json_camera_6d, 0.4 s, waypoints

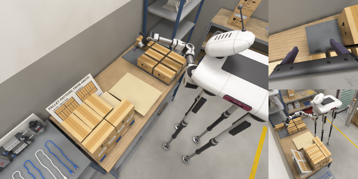R 41 -429 1519, -45 18 88, 63 -63 45, 110. Base. Camera 2081, 0 -56 -83
{"arm": {"position": [0.041, -0.429, 1.519], "rotation": [-0.629, -0.759, -0.170, 0.635, -0.627, 0.451], "gripper": 0.110}, "base": [0.000, 0.000, 0.000]}

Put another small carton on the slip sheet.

{"arm": {"position": [0.097, -0.529, 1.620], "rotation": [-0.632, -0.754, -0.178, 0.641, -0.638, 0.428], "gripper": 0.110}, "base": [0.000, 0.000, 0.000]}
